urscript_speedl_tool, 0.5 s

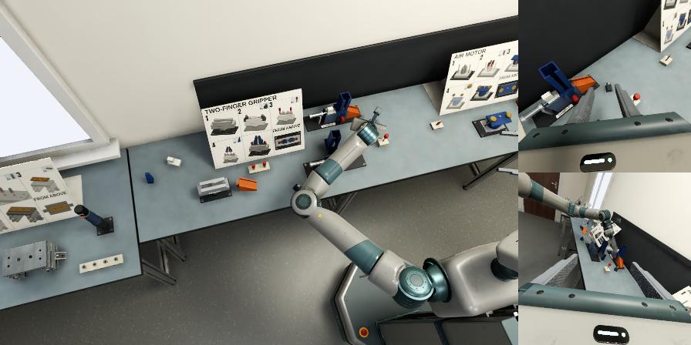R 903 1182 592, -94 23 23, 16 -28 95, 128. L 480 1327 812, 32 68 66, 92 -7 -37, 50. Base. Camera 1486, 0 92 39, 100 0 0

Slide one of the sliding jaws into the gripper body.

speedl(in_tool([0.000, 0.000, -0.001, 0.00, 0.00, 0.00]), a=5) # right
rq_move(0) # right
speedl(in_tool([-0.009, 0.038, 0.160, 0.15, -0.18, 0.00]), a=5) # left
rq_move(155) # left
set_base([0.000, 0.000, 0.000])
